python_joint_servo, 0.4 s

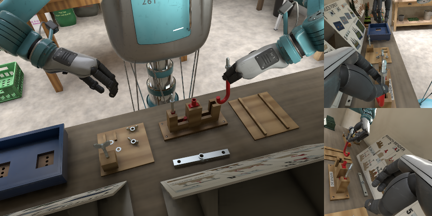R joints 25 61 -15 118 97 -60 -16, 418 -216 207, -1 37 -93, 62 73 29, 28, tips 15 25 124, 21 68 125, 4 68 125. L joints 72 36 -67 81 116 -79 -19, 436 103 183, -58 -18 -80, -34 94 4, 0, tips 16 -39 124, 17 -57 125, 7 -45 62. Torso joints 359. Base. Camera 856 -161 565, -68 12 -72, 24 97 -6
right.servo_j([0.444, 1.063, -0.267, 2.068, 1.685, -1.055, -0.272])
right.gripper.move(0.028)
right.move_thumb(0.015, 0.025, 0.124)
right.move_index(0.021, 0.068, 0.125)
right.move_middle(0.004, 0.068, 0.125)
left.servo_j([1.252, 0.636, -1.166, 1.419, 2.029, -1.376, -0.338])
left.gripper.move(0.000)
left.move_thumb(0.016, -0.039, 0.124)
left.move_index(0.017, -0.057, 0.125)
left.move_middle(0.007, -0.045, 0.062)
torso.move(0.359)
base.move(0.000, 0.000, 0.000)

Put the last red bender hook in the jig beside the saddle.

right.servo_j([0.443, 1.063, -0.266, 2.069, 1.686, -1.054, -0.272])
left.servo_j([1.289, 0.392, -1.183, 1.084, 2.112, -1.645, -0.557])
left.move_thumb(0.017, -0.048, 0.121)
left.move_index(0.018, -0.048, 0.122)
